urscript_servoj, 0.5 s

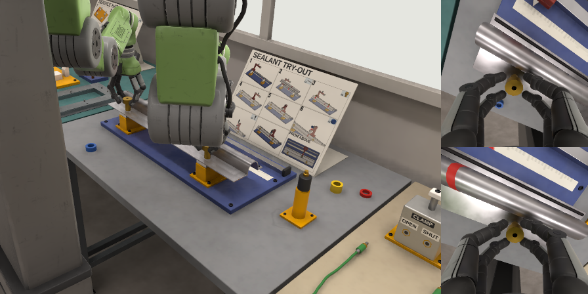R joints -47 1 70 19 34 -108 143, 408 151 128, 0 0 -100, 47 -88 0, 19, tips 19 -18 146, 18 18 146, -18 17 146, -18 -17 146. L joints 49 1 51 47 138 122 -149, 387 549 127, 0 0 -100, 53 -85 0, 27, tips 19 22 146, 18 -22 146, -18 -22 146, -18 22 146. Torso joints 848. Base. Camera -244 -629 693, 58 65 -49, 76 -65 5
servoj([-0.8173, 0.0095, 1.2143, 0.3271, 0.5974, -1.8799, 2.5015]) # right
rq_move(216) # right
set_thumb([0.019, -0.018, 0.146]) # right
set_index([0.018, 0.018, 0.146]) # right
set_middle([-0.018, 0.017, 0.146]) # right
set_ring([-0.018, -0.017, 0.146]) # right
servoj([0.8525, 0.0135, 0.8866, 0.8235, 2.4063, 2.1301, -2.6001]) # left
rq_move(200) # left
set_thumb([0.019, 0.022, 0.146]) # left
set_index([0.018, -0.022, 0.146]) # left
set_middle([-0.018, -0.022, 0.146]) # left
set_ring([-0.018, 0.022, 0.146]) # left
set_torso([0.848])
set_base([0.000, 0.000, 0.0000])

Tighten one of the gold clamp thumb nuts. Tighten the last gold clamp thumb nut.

servoj([-0.8164, 0.0078, 1.1193, 0.4829, 0.6394, -1.9633, 1.4590]) # right
rq_move(200) # right
set_thumb([0.018, -0.022, 0.146]) # right
set_index([0.018, 0.022, 0.146]) # right
set_middle([-0.018, 0.021, 0.146]) # right
set_ring([-0.018, -0.021, 0.147]) # right
servoj([0.8504, 0.0424, 0.8067, 0.9050, 2.3728, 2.1845, -1.5512]) # left
set_torso([0.846])
set_base([0.000, 0.000, -0.0002])
